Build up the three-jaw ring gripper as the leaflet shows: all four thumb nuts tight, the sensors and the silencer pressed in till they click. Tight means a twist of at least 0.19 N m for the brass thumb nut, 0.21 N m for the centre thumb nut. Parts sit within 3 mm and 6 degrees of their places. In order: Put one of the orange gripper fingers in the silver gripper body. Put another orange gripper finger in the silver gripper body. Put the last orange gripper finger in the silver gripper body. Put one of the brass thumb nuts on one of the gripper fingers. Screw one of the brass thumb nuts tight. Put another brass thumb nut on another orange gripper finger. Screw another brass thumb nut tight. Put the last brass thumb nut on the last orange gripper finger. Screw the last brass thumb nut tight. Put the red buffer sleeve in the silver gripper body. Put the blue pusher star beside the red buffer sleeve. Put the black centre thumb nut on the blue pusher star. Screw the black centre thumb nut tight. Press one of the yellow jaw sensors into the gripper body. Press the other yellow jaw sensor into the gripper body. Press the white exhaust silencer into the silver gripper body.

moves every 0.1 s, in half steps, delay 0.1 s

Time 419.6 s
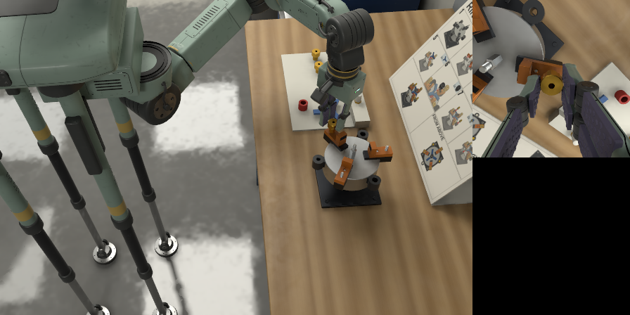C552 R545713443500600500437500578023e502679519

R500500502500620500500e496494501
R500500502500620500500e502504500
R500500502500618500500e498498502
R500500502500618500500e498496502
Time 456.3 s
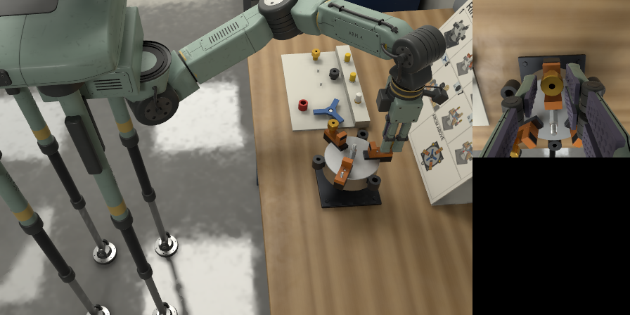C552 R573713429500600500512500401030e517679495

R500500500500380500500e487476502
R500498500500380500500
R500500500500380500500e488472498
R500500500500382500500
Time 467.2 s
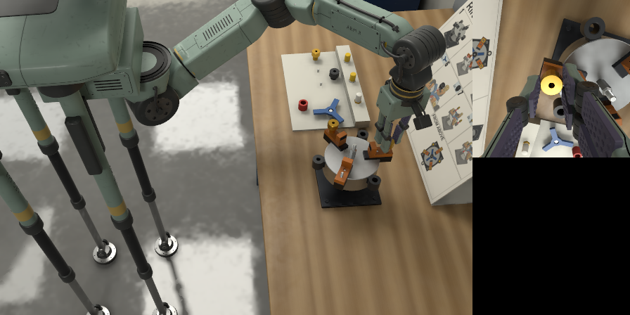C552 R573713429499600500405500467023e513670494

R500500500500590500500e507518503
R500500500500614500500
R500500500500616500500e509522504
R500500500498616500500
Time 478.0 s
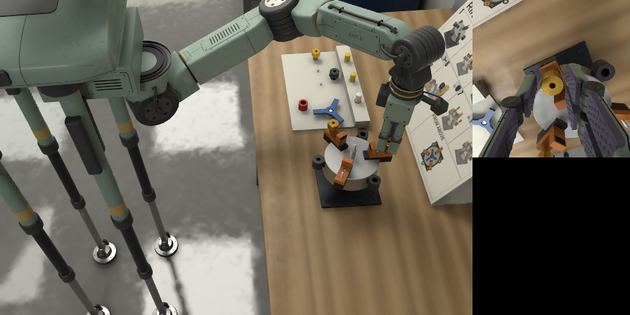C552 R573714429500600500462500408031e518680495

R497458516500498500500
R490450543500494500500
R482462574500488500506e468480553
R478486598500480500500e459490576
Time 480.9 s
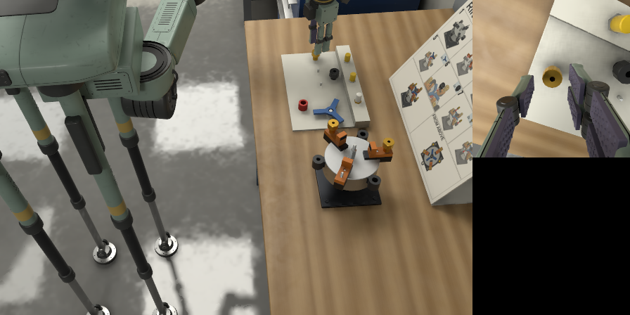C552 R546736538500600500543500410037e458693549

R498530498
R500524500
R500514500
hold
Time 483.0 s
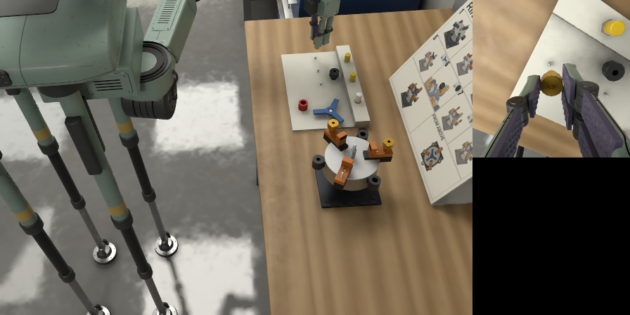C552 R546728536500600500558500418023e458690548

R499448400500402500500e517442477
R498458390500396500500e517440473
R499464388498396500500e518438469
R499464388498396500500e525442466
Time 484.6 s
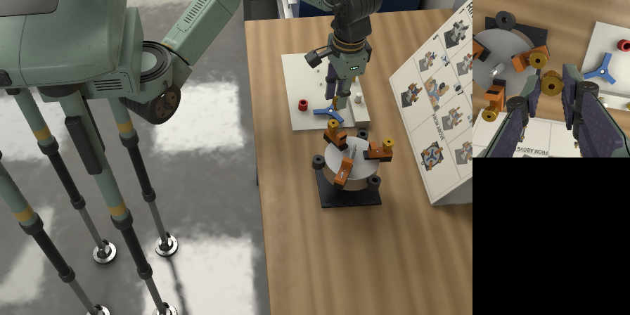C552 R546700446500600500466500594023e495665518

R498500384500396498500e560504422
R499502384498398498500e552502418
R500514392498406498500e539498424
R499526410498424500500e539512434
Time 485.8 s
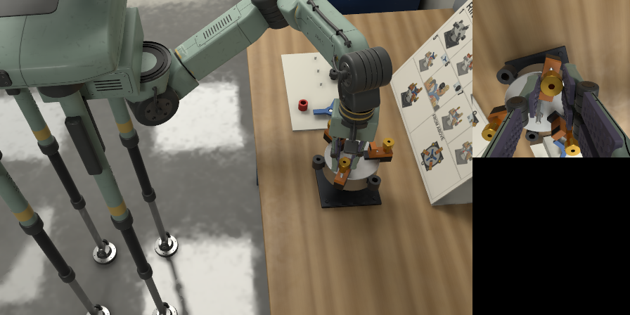C552 R546709411500600500402500522023e514669493

R500522500
R500518500
R500510500
hold
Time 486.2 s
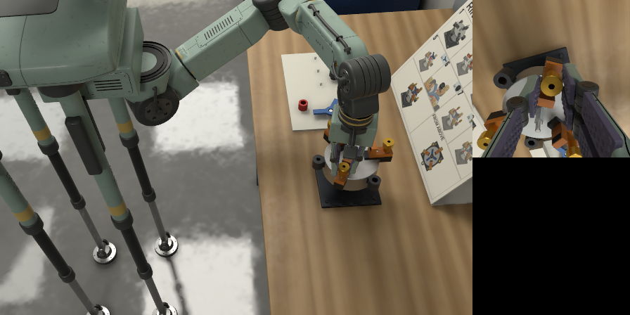C552 R547713411500600500402500522023e514671493

hold
R500500500500544500500
R500500500500590500500e514528499
R500500500500612500500
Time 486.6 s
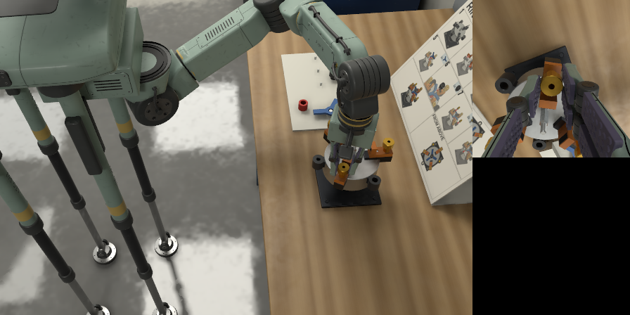C552 R546713411500600500409500541023e515672494

R500500502500612500500
R500500502500612500500e515534497
R500500502500614500500e502504500
R500500502500612500500e497496504
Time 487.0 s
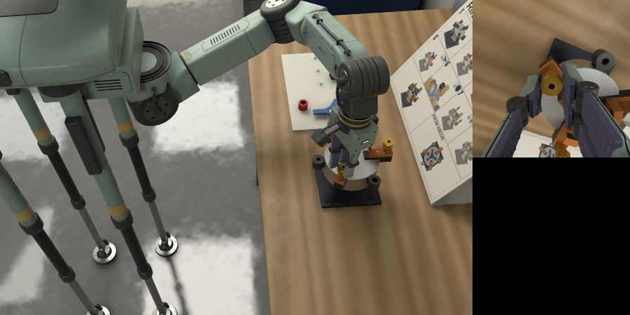C552 R546713411500600500465500594023e519680493

R500500502500614500500e498496502
R500500502500612500500e500500502
R500500502500614500500e500502502
R499500504500614500500e497496504
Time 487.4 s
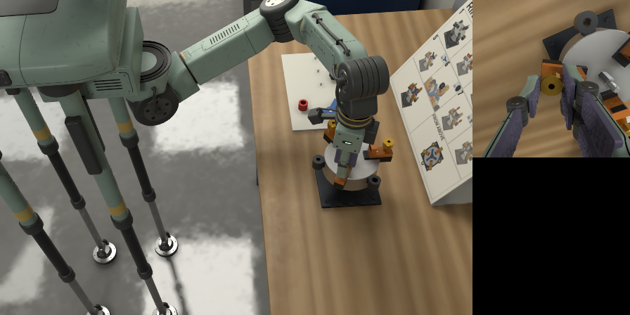C552 R546713411500600500544500590023e518679493

R499500504500614500500e500502502
R499500504500616500500e497496504
R501500504500612500500e500502500
R501498504500612500500e498496502
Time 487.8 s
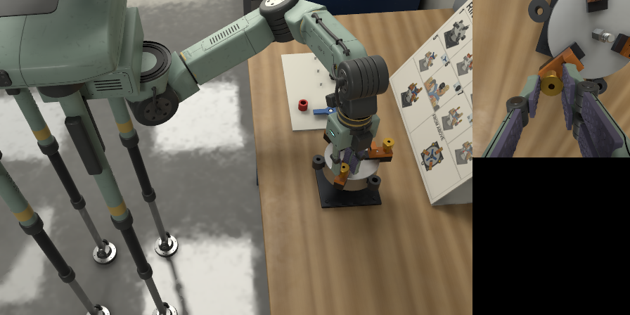C552 R546713412500600500595500530023e518679493

R501498504500614500500e500498500
R502498502500612500500e502502500
R502498502500614500500e498496500
R502498502500614500500e500502498
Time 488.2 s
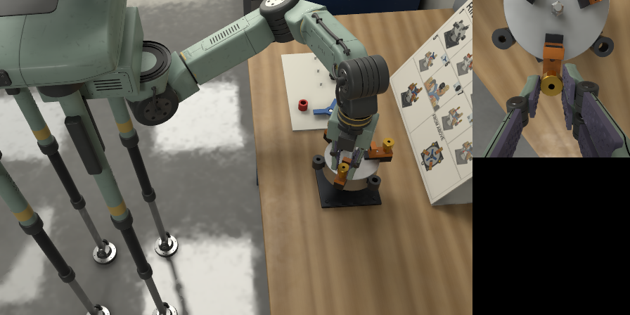C552 R546713412500600500588500453023e518680493

R502498502500614500500e500500498
R502498502500612500500e502502498
R502498502500612498500e500498500
R502498500500614498500e498494500
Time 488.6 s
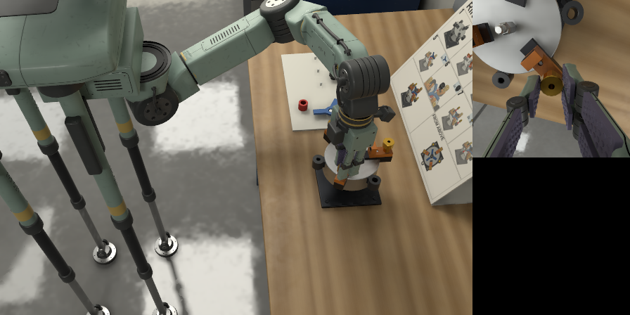C552 R547713412500600500527500404023e518680493

R502498500500616500500e500500498
R502498500500614500500e498494500
R502498500500606500500e498496500
R502498500500568498500
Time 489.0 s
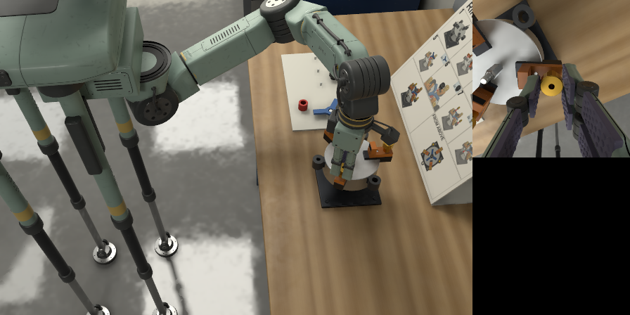C552 R547713412500600500449500414023e518680493

R502498500500526498500
hold
R502498500500500500500
hold
hold
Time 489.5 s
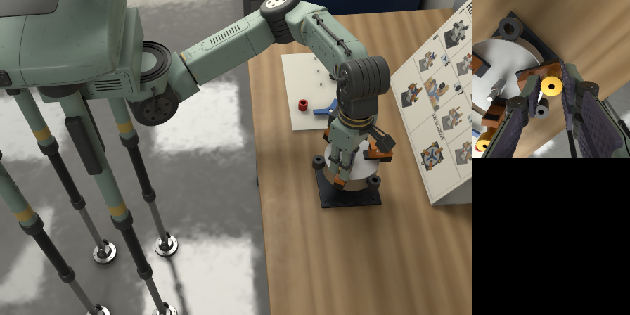C552 R547713411500600500432500427023e519680493

R502498500500498500510
R502498500500498500507
hold
hold
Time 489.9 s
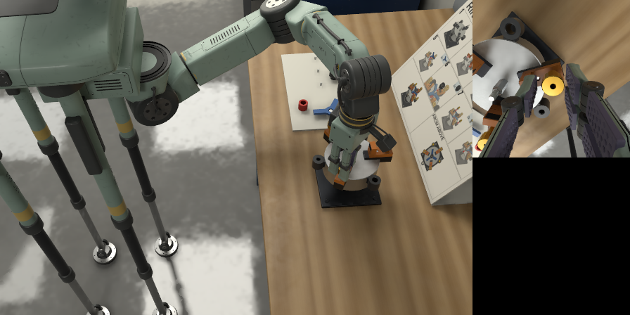C552 R547713412500600500432500426030e519680493

R500500500500492498500
R500500502500454498500e493484505
R498500502500412500500
R498500502500386500500e482464507
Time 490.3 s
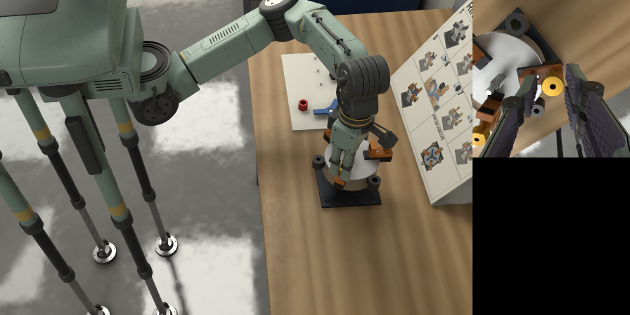C552 R547713412500600500449500414030e518679493

R500500500500380500500e478458506
R500500502500382500500
R500500500500384500500e491486502
R500500500500384500500
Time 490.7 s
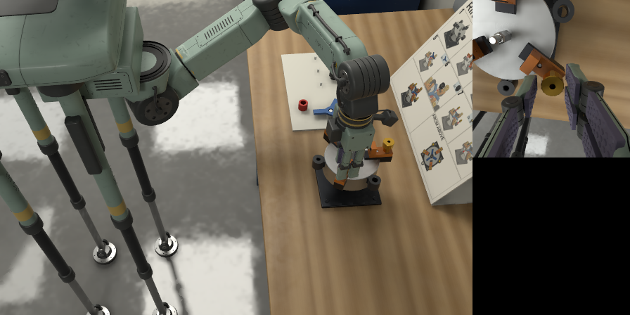C552 R547713412500600500529500404030e514671494

R500500500500380500500e500502502
R498498500500384500500e502504502
R498500500498384500500e504508501
R500500500500382500500
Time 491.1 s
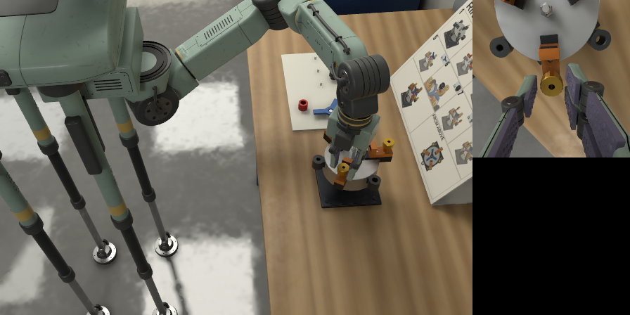C552 R546713412500600500590500457030e514671494

R500500500500380500500e502504500
R500500500500380500500
R500502500500382500500e502504500
R500500500500380500500e498498500
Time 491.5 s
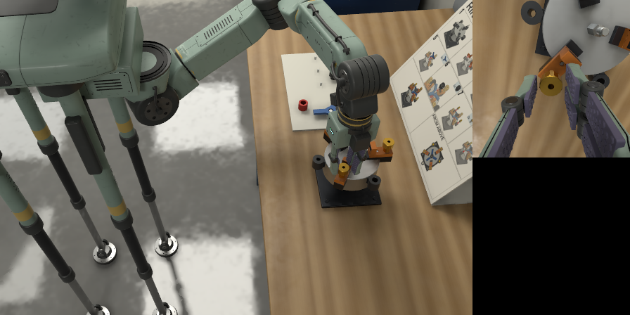C552 R546713412500600500592500539030e514671494

R500500498500382500500e502504498
R500498500500384500500e500498500
R500500500500382500500e502502500
R500500500500380500500e498498500
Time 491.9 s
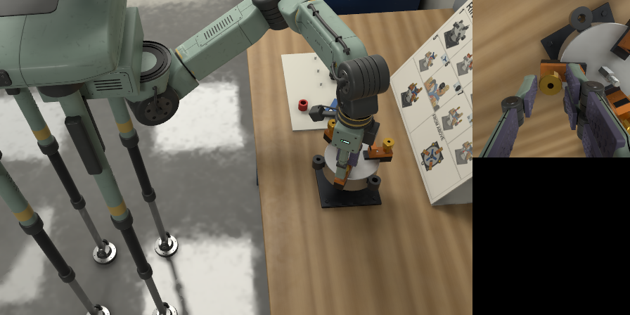C552 R546713412500600500533500594030e514671494

R500500498500382500500e500502498
R500500500500384500500e498496500
R500500500500384500500e502502500
R500500500500380500500e500498502
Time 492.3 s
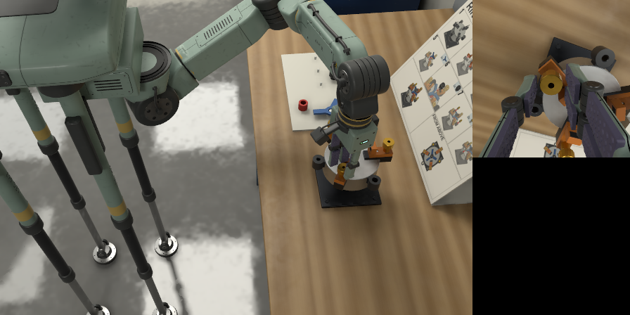C552 R546713412500600500452500588030e514671494

R502500500500382500500e502504500
R502500500500384500500
R500500500500388500500
R500498500500426500500
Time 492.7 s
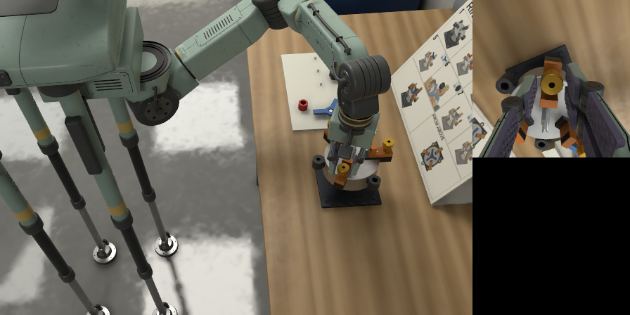C552 R547713412500600500403500524030e514670494

R500500500500472500500
hold
R500500500500500500483
hold
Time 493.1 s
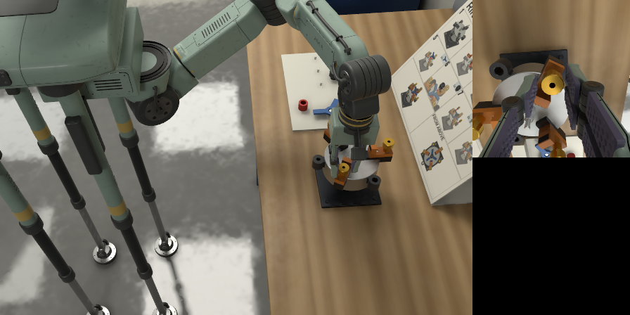C552 R547713412500600500400500502030e512668494

hold
hold
hold
hold
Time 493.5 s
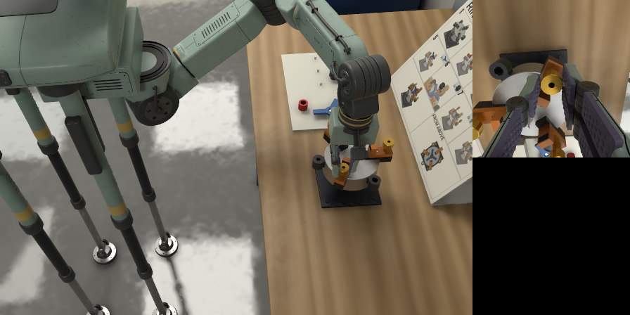C552 R547713412500600500400500502024e512667494

hold
hold
R500502500500508500500
R500502500500546500500e506512501
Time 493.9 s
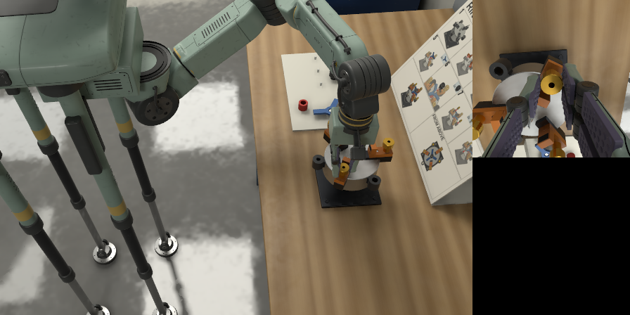C552 R547713412500600500400500502023e512667494

R500502500500588500500
R500502500500614500500
R500502500500620500500e520540500
R500502500500620500500
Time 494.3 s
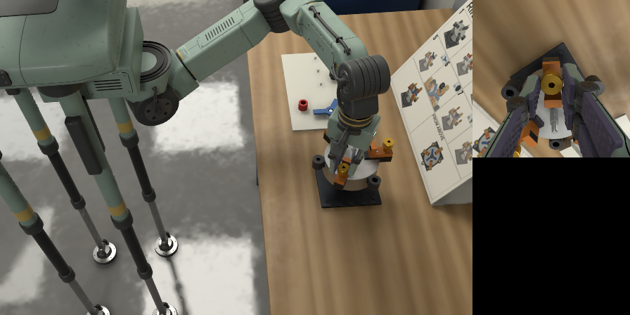C552 R547713412500600500419500559023e515673493

R500502500500620500500
R500502502500618500500e511528498
R498502502500620500500e500504502
R498502502500618500500e502506500
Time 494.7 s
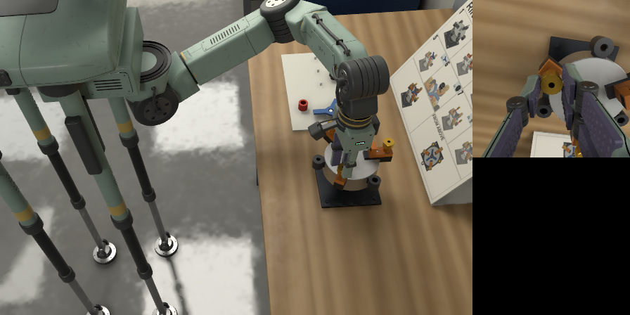C552 R547713411500600500491500600023e518680493

R500502502500616500500e500498502
R500502502500616502500e500502502
R500502502500618500500e498496502
R499502504500618500500e500502502
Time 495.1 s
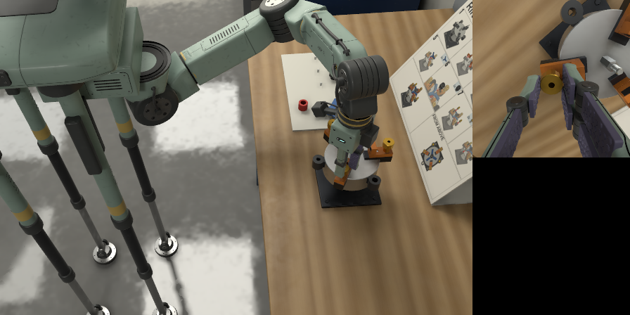C552 R546713411500600500567500574023e518679493

R499502504500620500500e502504500
R499502504502620500500e500500502
R499502504502620500500e502504498
R501502504502618500500e498496502
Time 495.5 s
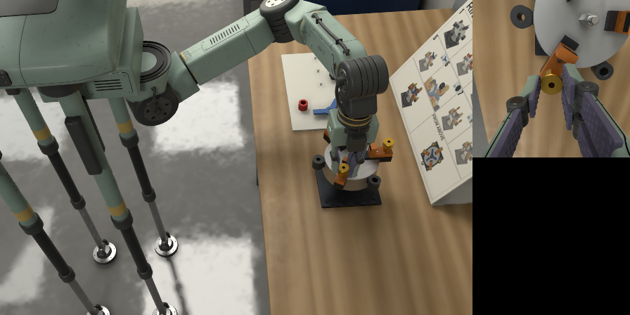C552 R546713411500600499600500499023e518680493

R501502504502618500500e500500500
R501502504502618500500e496490501
R502502502502618500500e500500500
R502502502500618500500e498496502
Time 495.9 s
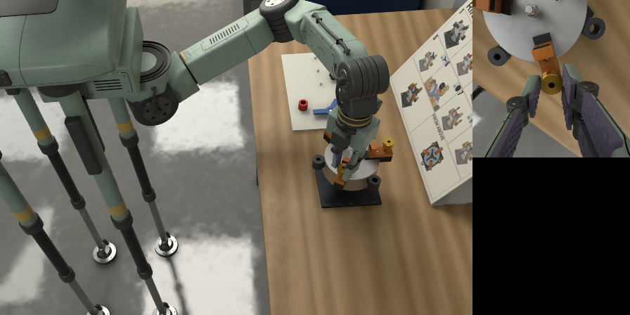C552 R546713412500600500567500425023e518679493

R502502502500620500500e500500500
R502502502500616498500e502504500
R502502502500616498500e500500500
R502502502500616500500e502506498
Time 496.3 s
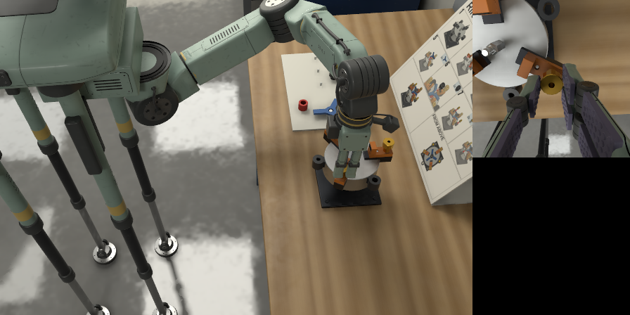C552 R546713412500600500489500401023e518680493

R502502500500612500500
R502502500500574500500
hold
hold
